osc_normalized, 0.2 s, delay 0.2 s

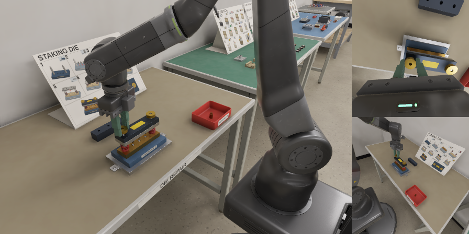R 476 234 128, 0 0 -100, 34 -94 0, 29. Base. Camera -36 546 544, 57 -61 -54, -73 -68 0

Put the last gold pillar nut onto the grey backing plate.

[0.004, 0.003, 0.000, -0.010, 0.008, -0.616, 1.00, 0.000, 0.000, 0.000]
